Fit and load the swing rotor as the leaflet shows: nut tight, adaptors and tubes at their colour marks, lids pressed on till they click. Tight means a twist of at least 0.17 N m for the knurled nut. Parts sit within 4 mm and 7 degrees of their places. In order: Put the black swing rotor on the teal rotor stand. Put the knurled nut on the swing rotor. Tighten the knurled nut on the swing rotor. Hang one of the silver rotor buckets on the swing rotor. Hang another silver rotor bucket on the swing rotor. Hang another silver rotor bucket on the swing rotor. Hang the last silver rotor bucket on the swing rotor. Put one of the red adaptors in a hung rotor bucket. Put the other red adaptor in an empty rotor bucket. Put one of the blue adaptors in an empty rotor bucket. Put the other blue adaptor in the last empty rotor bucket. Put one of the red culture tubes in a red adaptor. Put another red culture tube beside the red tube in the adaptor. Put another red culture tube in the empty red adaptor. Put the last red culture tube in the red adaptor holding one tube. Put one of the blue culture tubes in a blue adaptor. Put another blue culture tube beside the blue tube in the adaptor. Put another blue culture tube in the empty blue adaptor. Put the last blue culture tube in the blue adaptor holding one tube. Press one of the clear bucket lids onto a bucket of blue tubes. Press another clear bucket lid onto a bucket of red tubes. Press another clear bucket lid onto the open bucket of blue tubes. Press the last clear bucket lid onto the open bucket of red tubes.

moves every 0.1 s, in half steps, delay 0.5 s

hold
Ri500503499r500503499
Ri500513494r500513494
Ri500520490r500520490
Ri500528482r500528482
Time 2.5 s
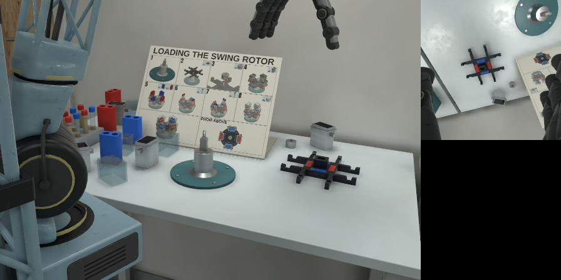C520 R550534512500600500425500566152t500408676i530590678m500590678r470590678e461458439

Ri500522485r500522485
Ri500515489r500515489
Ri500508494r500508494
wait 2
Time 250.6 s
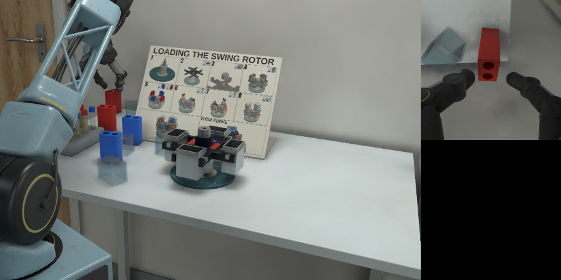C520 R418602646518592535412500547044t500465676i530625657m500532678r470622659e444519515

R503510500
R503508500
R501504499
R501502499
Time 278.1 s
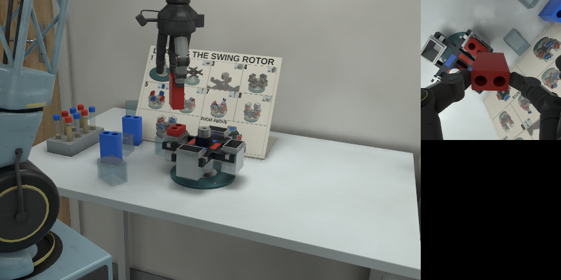C520 R486566539500600500482500598046t500463675i530595676m500533678r470594676e444466435

R556512458500530500500
R554522462500528500500
R550530469499522499500
R542532475499516499500
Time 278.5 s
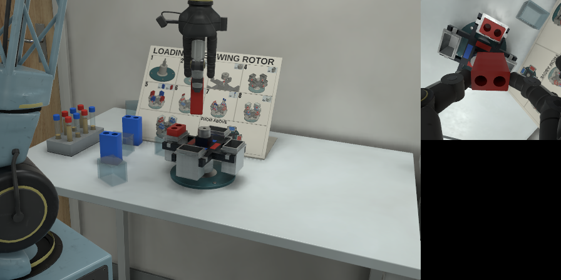C520 R499567530500600500508500600046t500463675i530595676m500533678r470594676e445466433

R532532479500512500500
R525530483500510500500
R520524487500508497500
R515518489500506497500
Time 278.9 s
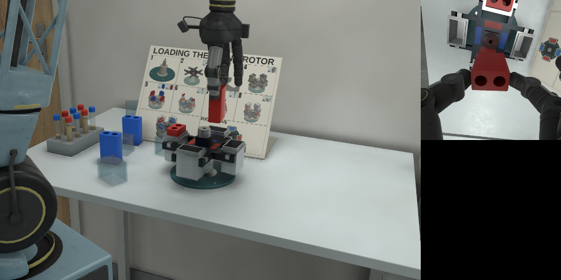C520 R511570521499600500529500596046t500463675i530595676m500533678r470594676e447466432

R509512492500504500500
R507508496
hold
R500500500
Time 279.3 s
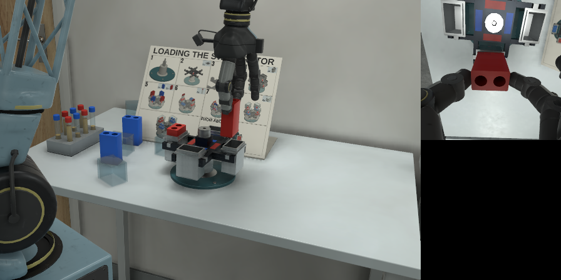C520 R518577517499600500538501593046t500463675i530595676m500533678r470594676e450467433

hold
hold
hold
R500502500
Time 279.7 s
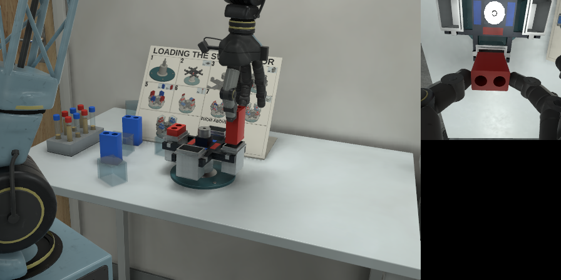C520 R520580516500600500540501592046t500463675i530595676m500533678r470594676e452467434

R499504501
R499506501503502500500
R499506501
R500504500
R501504501e509502498
R500506500
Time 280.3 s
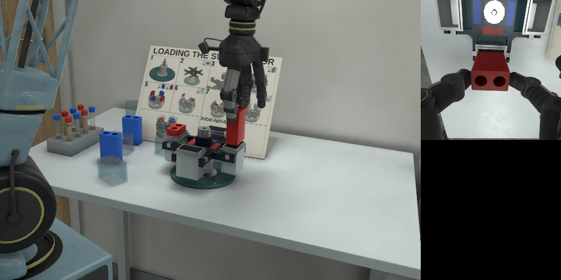C520 R520580516500600500540500592046t500463675i530595676m500533678r470594676e452467434

R500506500
R499506501
R500506500
R501506499
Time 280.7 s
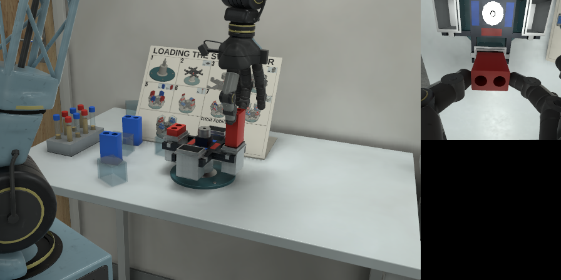C520 R520581516500600501541499591046t500463675i530595676m500533678r470594676e452467433

R500504500
hold
hold
hold
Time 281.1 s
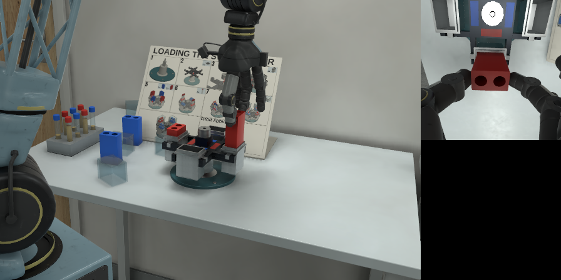C520 R520583516500600501541499591046t500463675i530595676m500533678r470594676e453468433

R500500500
R500504500
R500506500
R500508500
R500508500
R500510500
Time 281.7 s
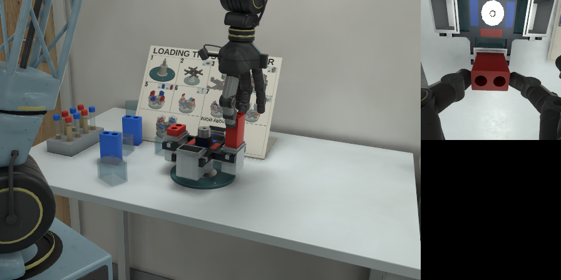C520 R520584516500600501541499591046t500463675i530595676m500533678r470594676e453468434

R500510500
R500512500
R500512500
R500510500
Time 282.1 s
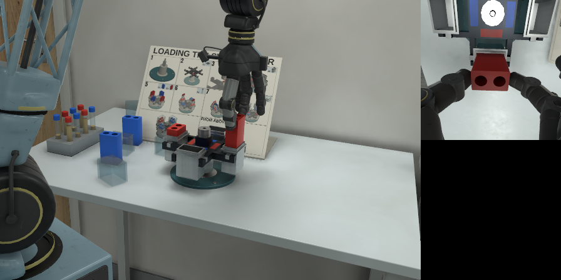C520 R520585516500600501541499591046t500463675i530595676m500533678r470594676e454468434

R500510500
R501512499
R501512499
R500510500
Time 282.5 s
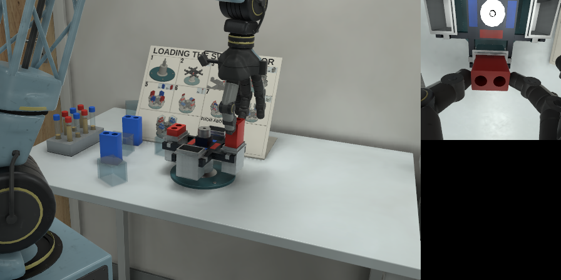C520 R520588516500600501541500591046t500463675i530595676m500533678r470594676e455468435

R500510500
R501512499
R501512499
R500510500
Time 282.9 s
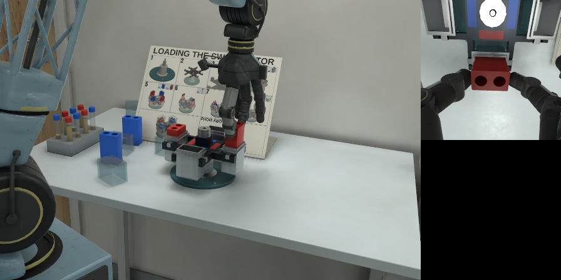C520 R520591516500600501541499591046t500463675i530595676m500533678r470594676e456469435

R499510501
R499510499
R499510499
R500510500
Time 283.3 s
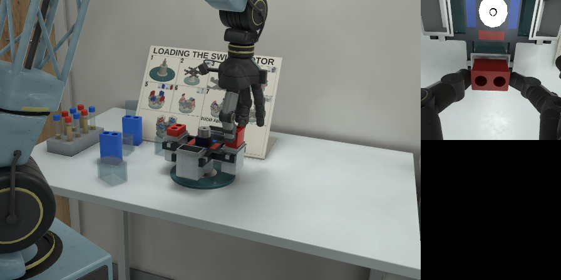C520 R520593516500600501541499591046t500463675i530595676m500533678r470594676e457469436

R500510500
R500510500
R499508501
R499508501
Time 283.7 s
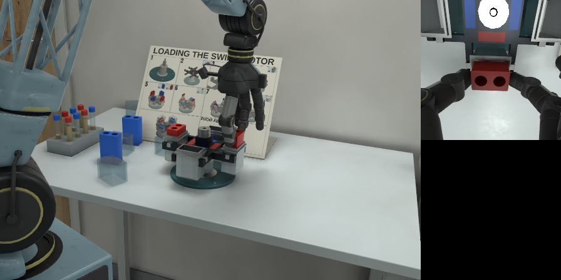C520 R520595516500600501541499591046t500463675i530595676m500533678r470594676e458469437

R500506500
hold
R500500500
hold
